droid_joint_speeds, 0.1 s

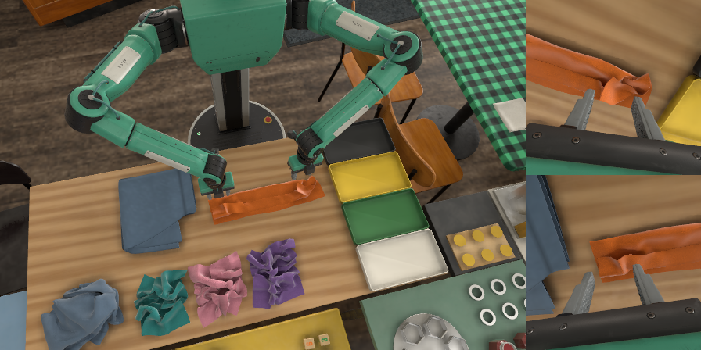R joints 107 33 -126 104 -81 62 -116, 566 -172 113, 0 0 -100, 0 100 0, 53. L joints 108 30 -126 107 -85 58 -101, 560 136 112, 6 -2 -100, -13 99 -3, 51. Torso joints 645. Base. Camera 1034 -170 1293, -39 13 -91, 25 97 3

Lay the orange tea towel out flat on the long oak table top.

[-0.08, -0.05, -0.01, -0.09, -0.03, -0.05, -0.02, 0.64, -0.18, 0.20, 0.16, 0.27, -0.67, -0.02, 1.02, 0.68, 0.019, 0.000, 0.000, 0.00]
